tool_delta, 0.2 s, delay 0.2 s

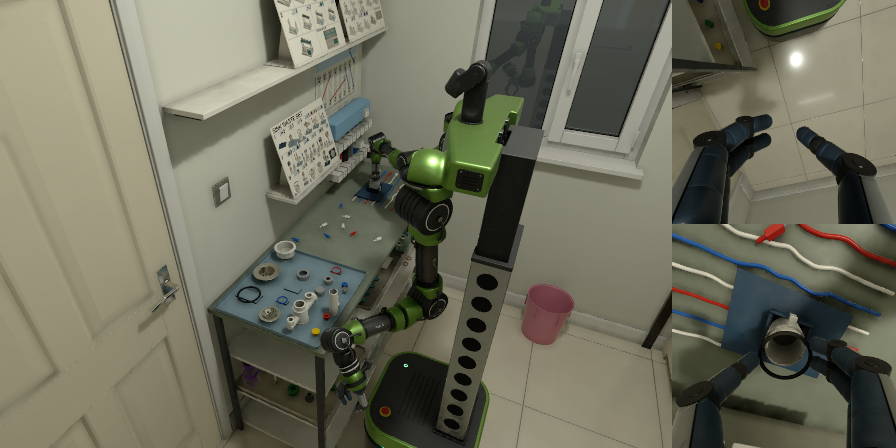R 206 1101 2101, 0 100 -1, -3 -1 -100, 53, tips 0 -35 145, 12 35 147, -12 35 147. L 50 1216 822, 0 100 0, 68 0 -73, 26, tips 0 22 146, 12 -21 146, -12 -21 146. Base. Camera 1980, 0 56 83, 100 0 0

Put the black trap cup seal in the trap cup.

R500501506501501499485t500506498i500495499m500495500 L500500500500500500499i500500500m500500500 B500500500
